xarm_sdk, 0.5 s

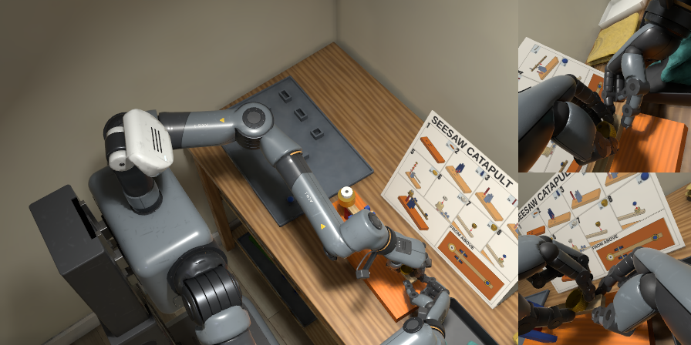R 509 -335 112, 2 93 -37, 97 -11 -23, 6, tips 16 30 123, 25 58 125, 6 45 63, -14 43 56. L 505 -308 138, 8 7 -99, -77 64 -2, 21, tips 16 -26 123, 25 -61 125, 6 -65 124, -14 -43 56. Camera -1 -751 1562, 21 52 -83, 85 -52 -11
right.set_servo_cartesian([509.1, -335.4, 112.0, -148.7, -64.1, 54.9])
right.set_gripper_position(50)
right.move_thumb(16.4, 29.6, 123.0)
right.move_index(24.5, 58.5, 125.1)
right.move_middle(5.6, 45.0, 63.3)
right.move_ring(-13.6, 43.0, 56.0)
left.set_servo_cartesian([504.7, -308.2, 138.0, -178.8, 6.0, -129.6])
left.set_gripper_position(182)
left.move_thumb(16.3, -25.9, 123.4)
left.move_index(24.7, -60.8, 125.0)
left.move_middle(5.6, -65.1, 123.8)
left.move_ring(-13.6, -43.0, 55.9)

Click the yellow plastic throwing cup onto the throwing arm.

right.set_servo_cartesian([509.1, -335.5, 113.3, -148.7, -64.2, 55.1])
right.set_gripper_position(0)
right.move_thumb(22.6, 54.9, 114.0)
right.move_index(22.5, 32.7, 112.7)
right.move_middle(5.6, 45.1, 63.3)
right.move_ring(-13.5, 43.1, 56.0)
left.set_servo_cartesian([505.5, -306.6, 131.7, -178.8, 6.0, -129.6])
left.set_gripper_position(52)
left.move_thumb(19.4, -52.6, 114.5)
left.move_index(23.7, -45.7, 118.9)
left.move_middle(5.6, -55.1, 119.7)
left.move_ring(-13.5, -43.1, 55.9)
